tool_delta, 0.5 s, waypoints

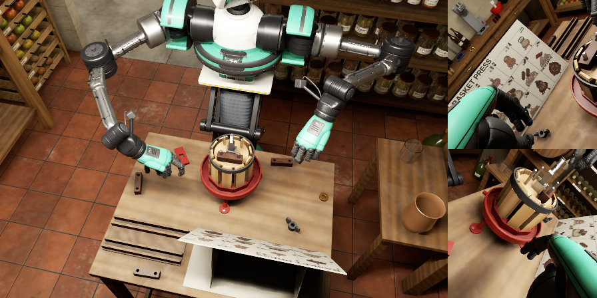R -191 985 635, 1 100 0, 100 -1 -3, 90, tips 15 -6 124, 24 100 125, 6 99 125, -10 40 65, -21 39 59. L 227 871 618, 0 100 0, 60 1 80, 9, tips 15 -35 124, 24 -58 126, 7 -58 125, -10 -40 66, -21 -39 60. Base. Camera 1146, 0 81 59, 100 0 0

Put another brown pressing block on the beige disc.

R511390595501500490501t500500500i500499500m500500500r500500500l500500500 L500500500500500500499t501501500i500500500m500500500r500500499l500500500 B500500500
